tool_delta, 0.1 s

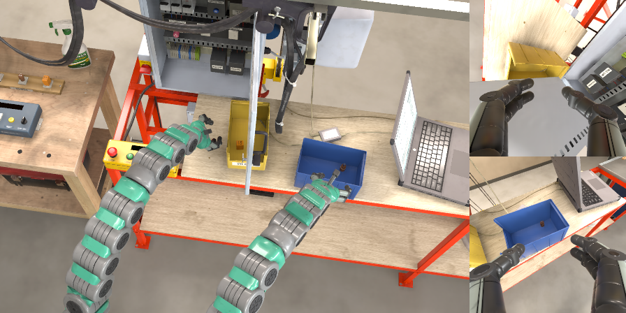R 350 1546 741, 43 70 57, 80 0 -60, 72, tips 0 -45 145, 12 44 146, -12 44 147. L -49 1529 926, 37 74 56, -33 -46 82, 43, tips 0 31 146, 12 -30 147, -12 -30 147. Camera 2731, 1 88 48, 100 -2 0

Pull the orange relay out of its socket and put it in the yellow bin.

R500500500500500500501t500500500i500500500m500501500 L503501487498501499516t500508500i500492500m500492500
